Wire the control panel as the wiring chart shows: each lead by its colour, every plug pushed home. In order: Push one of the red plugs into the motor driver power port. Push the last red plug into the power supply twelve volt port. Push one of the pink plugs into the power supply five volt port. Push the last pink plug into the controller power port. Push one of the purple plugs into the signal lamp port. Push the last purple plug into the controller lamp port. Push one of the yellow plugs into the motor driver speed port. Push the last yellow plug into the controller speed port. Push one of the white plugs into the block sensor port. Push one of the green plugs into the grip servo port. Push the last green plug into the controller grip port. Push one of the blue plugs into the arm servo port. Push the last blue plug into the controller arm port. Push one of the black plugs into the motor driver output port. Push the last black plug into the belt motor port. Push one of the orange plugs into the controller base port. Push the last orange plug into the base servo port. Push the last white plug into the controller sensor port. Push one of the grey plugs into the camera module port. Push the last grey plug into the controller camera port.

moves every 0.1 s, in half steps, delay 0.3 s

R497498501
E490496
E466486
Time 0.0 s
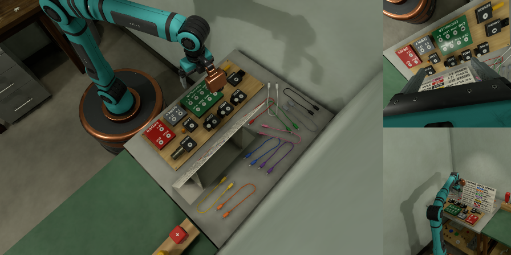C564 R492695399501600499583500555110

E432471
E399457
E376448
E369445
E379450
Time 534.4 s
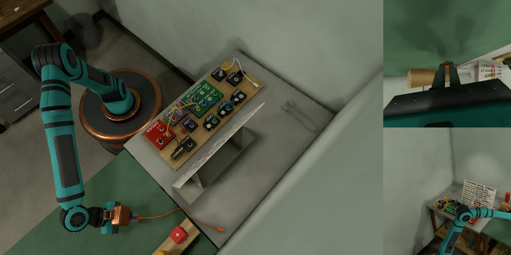C564 R428749273573568504495500600011

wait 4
R498494502
R494490504
R492486504
R492486504
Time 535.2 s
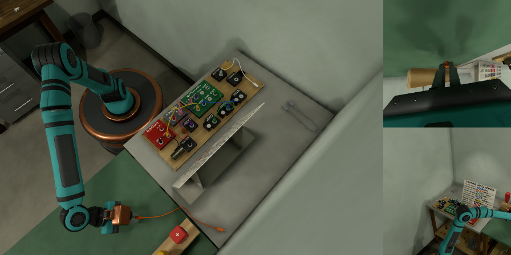C564 R429749273573568504495500600011

R492486502
R492486502
R492486504
R494486504
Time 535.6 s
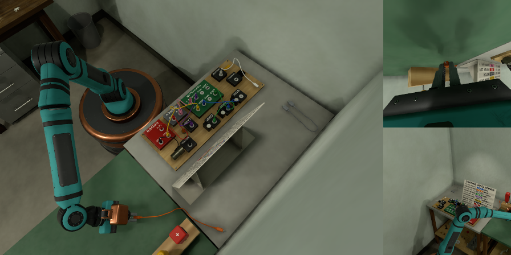C564 R427747273573568504495500600011

R494486504
R492486504
R492486504
R492486504
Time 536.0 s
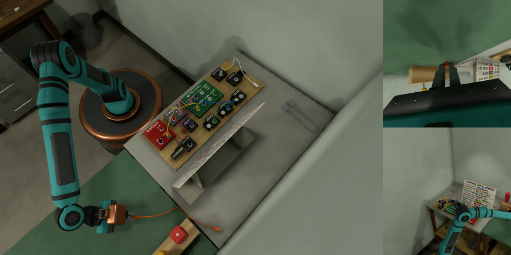C564 R426745273573568504495500600011

R492488504
R492488504
R492486504
R492486504498502498500
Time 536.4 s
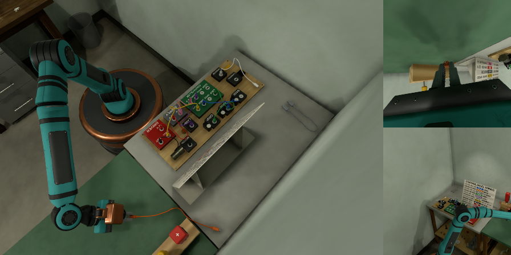C564 R424743273573568504495500600011

R492486504
R492486506
R492484504
R492486504
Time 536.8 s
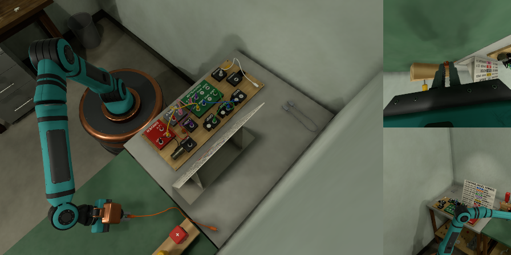C564 R423741273574567503495500600011

R492486504
R494486504
R492486504
R492488504
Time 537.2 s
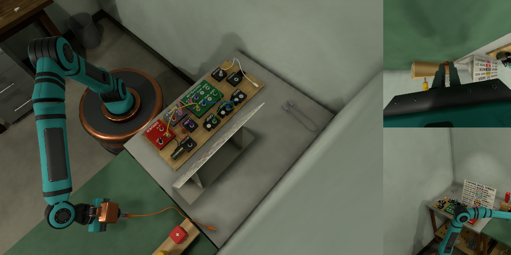C564 R421739274574567503496500600011

R490488504
R490488504
R490488504
R490488504
